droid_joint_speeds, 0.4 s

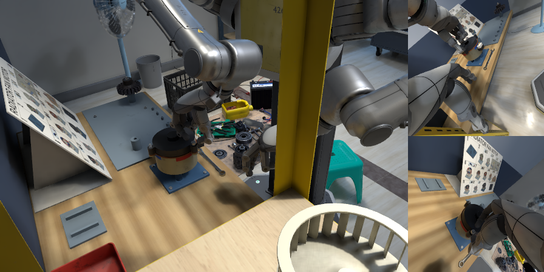R joints 115 12 -101 77 -75 100 -26, 512 86 112, 0 -1 -100, 27 -96 0, 11, tips 17 32 122, 18 70 124, 7 47 80, -11 43 71. L joints 103 96 -126 128 -71 22 153, 429 265 67, 0 0 -100, -56 83 0, 104, tips 9 10 133, 26 -112 134, 7 -112 135, -11 -43 71. Torso joints 660. Base. Camera 901 583 553, -53 -63 -56, -72 69 -8

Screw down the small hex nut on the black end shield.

[0.05, 0.10, 0.04, 0.28, -0.28, -0.20, -0.36, 0.90, 0.000, 0.000, 0.000, 0.000, 0.000, 0.000, 0.000, 0.000, 0.000, 0.000, 0.000, 0.000, 0.00, 0.00, 0.00, 0.00, 0.00, 0.00, 0.00, 0.01, 0.000, 0.000, 0.000, 0.000, 0.000, 0.000, 0.000, 0.000, 0.000, 0.000, 0.000, 0.000, 0.000, 0.000, 0.000, 0.000]
